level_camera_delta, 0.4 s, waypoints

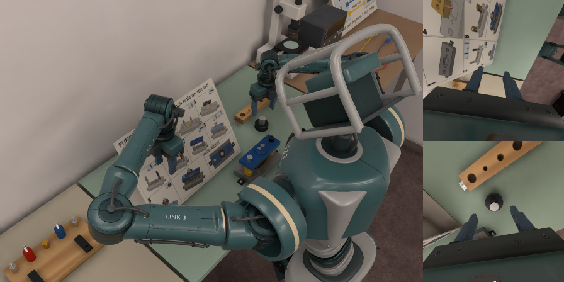R 203 971 1130, 0 100 -1, 87 0 50, 72. L -121 834 730, 0 100 1, 74 1 -67, 44. Base. Camera 1066, 1 71 70, 100 -1 0

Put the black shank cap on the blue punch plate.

R502574504501494500500 L500500500500500500500 B500500500
